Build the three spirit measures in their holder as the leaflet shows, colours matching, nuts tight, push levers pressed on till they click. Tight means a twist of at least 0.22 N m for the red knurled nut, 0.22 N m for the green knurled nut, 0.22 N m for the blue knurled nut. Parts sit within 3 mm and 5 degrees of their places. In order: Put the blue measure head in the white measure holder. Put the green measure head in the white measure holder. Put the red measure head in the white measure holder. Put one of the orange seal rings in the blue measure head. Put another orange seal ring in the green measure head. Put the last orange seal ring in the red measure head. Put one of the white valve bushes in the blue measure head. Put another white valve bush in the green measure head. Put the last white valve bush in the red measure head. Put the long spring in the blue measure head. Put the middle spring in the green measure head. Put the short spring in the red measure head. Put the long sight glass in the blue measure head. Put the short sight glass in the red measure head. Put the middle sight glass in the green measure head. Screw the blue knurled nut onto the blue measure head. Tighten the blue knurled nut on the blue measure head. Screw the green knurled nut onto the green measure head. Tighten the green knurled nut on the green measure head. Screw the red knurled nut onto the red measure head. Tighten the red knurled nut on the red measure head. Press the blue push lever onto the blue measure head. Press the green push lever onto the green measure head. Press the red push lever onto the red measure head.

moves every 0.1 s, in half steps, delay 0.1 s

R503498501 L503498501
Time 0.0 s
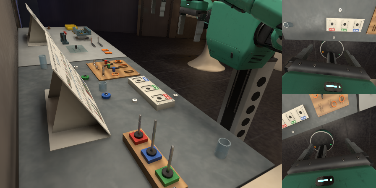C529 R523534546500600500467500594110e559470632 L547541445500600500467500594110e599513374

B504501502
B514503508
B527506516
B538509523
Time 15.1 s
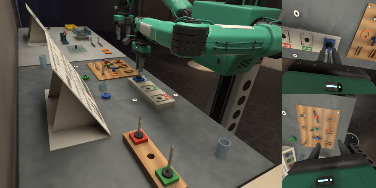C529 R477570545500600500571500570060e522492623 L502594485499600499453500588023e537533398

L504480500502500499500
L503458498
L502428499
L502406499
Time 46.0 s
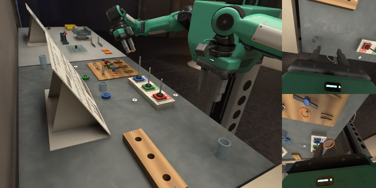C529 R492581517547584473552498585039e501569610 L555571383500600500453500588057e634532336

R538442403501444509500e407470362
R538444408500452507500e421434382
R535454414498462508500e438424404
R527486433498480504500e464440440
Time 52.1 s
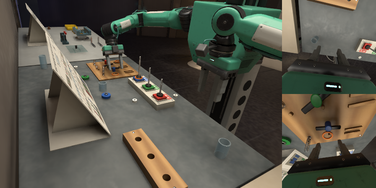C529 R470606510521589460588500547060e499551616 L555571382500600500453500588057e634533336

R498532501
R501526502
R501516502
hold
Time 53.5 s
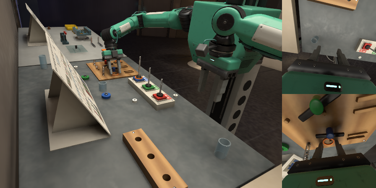C529 R470612510522589460588500547040e499553615 L555571382500600500453500588057e634533336

R503498501500500500490
R503498501500500500490
R503498501500500500490
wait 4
R501480502
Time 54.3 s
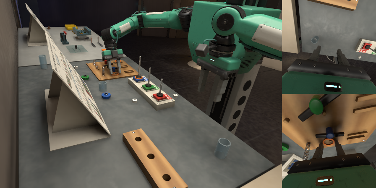C529 R470612510522589460588500547040e499553615 L555571382500600500453500588057e634533336

R503458501
R511426491498498501500
R523404480500492500500
R543400458500478500500
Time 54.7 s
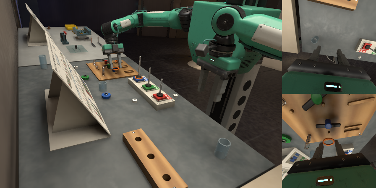C529 R471601509522589460588500548040e499551615 L555571383500600500453500588057e634533336

R559408439500464500500
R569416431500452500500
R573420431500442500500e434498409
R577430429500436500500
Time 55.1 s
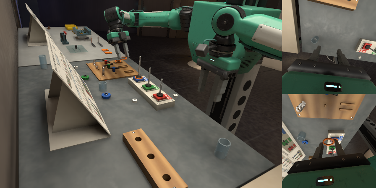C529 R483582496532589468570500571040e490551605 L555571382500600500453500588057e634533336

R579440425500434500500
R580456420501438497500
R583466416501440497500
R583478416500448500500
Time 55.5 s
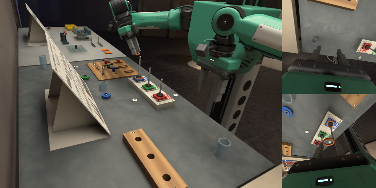C529 R500571480543589487530500595040e477550580 L555571382500600500453500588057e634532336

R579490421498458501500e476496370
R563514437498474501500
R542536457499488498500
R518542480
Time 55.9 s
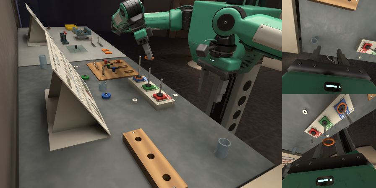C529 R515571464545589499504500600040e471551553 L555571382500600500453500588057e634532336

R506536494
R503520501498500501500
hold
hold
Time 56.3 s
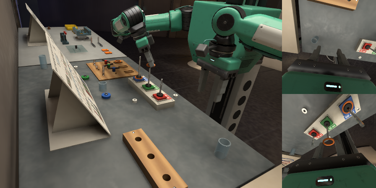C529 R516578462545589499503500600040e472555550 L555571382500600500453500588057e634532336

hold
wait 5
R500500504
hold
hold
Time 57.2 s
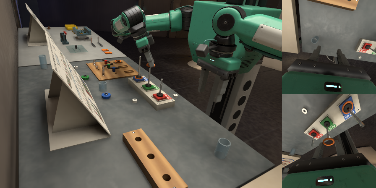C529 R516578463545589499503500600040e472555550 L555571382500600500453500588057e634532336

hold
R499518503
R498540501
R501564502
R501580502
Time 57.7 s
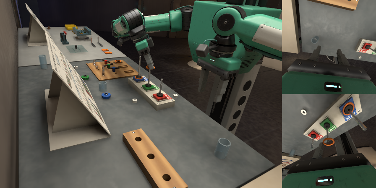C529 R516582463546589499503500600040e472557551 L555571382500600500453500588057e634532336

R501584502
R499580503
R499556503
R499534503
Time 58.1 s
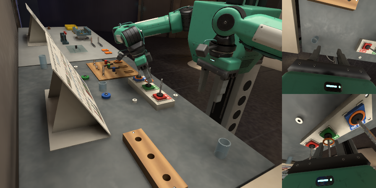C529 R516599462546589499503500600040e475566553 L555571382500600500453500588057e634532336

R498514501
R501504502500500500514
R501498502500500500510
hold
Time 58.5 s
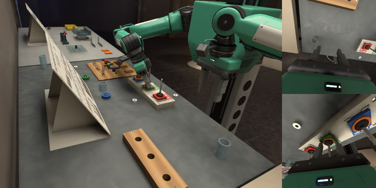C529 R516604463546589499503500600054e476568554 L555571382500600500453500588057e634532336

hold
hold
hold
R501480502
R501458502
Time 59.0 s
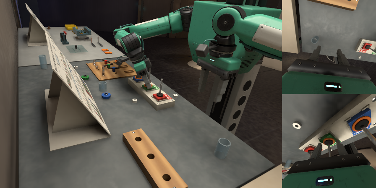C529 R516603463546589499503500600050e476568554 L555571382500600500453500588057e634532336

R500430500e488462491
R501408502
R502398503
R502402508
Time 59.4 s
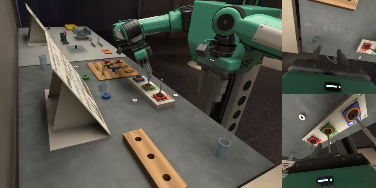C529 R516588462545589499503500600050e473561552 L555571382500600500453500588057e634532336

R494410525
R481424546500498500510
R466456576500496500500
R455488601500494500500
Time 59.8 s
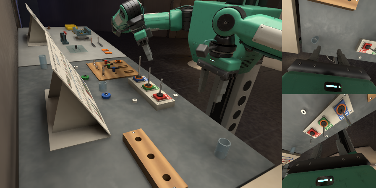C529 R513570469545589499502500600059e472552554 L555571382500600500453500588057e634532336

R450506616500492500500e523486617
R450508620500490500500e531470626
R449514618502490499500e538476619
R448520617502490499500e544492606
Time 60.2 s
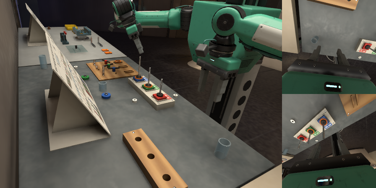C529 R502571493545589501496501600060e476548578 L555571382500600500453500588057e634532336

R447528615500488500500e549500594
R449534614501488502500e552500588
R451540613503488501500e553496582
R450548611503488501500
